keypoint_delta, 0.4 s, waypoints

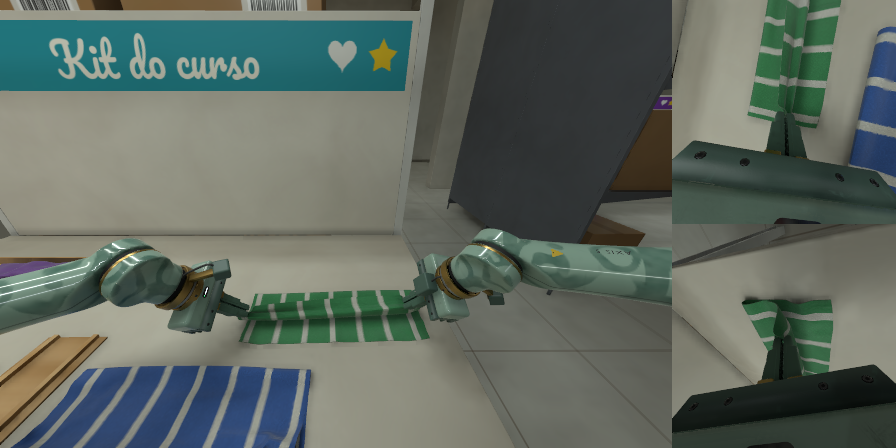R 159 365 365, -34 83 44, 0 47 -89, 2. L -195 364 342, 43 80 42, 0 47 -88, 2. Base. Head 0 26. Camera 1220, 0 44 90, 100 0 0

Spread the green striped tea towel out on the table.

R501527482499501496499497504 L500531479500498505500502497 B500499500 E500501
